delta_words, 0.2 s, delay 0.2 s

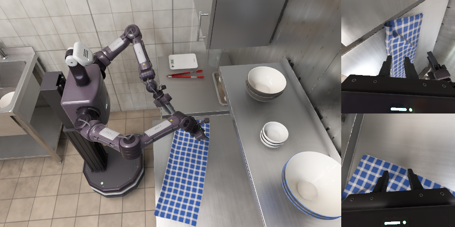R 183 1214 724, 52 83 18, 31 1 -95, 44. L -13 1210 890, 57 71 -42, 69 -69 -22, 29. Camera 2172, -1 81 59, 100 2 0

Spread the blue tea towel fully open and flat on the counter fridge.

R left 11 down 5 near 52 tipnear 1 cw 10 tipleft 5 L left 5 down 6 near 64 tipaway 14 cw 14 tipright 16 open 6
